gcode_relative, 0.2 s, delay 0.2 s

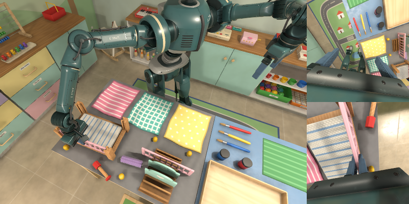R 197 -707 96, 6 4 -100, 59 -80 0, 7. L 479 45 429, 0 0 -100, 0 -100 0, 110. Base. Camera 620 -605 846, -48 35 -81, 55 84 4

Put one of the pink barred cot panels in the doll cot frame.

T1 G91 G1 X-0.1 Y0.1 Z-3.2 A0.0 B0.0 C0.0 S0.0
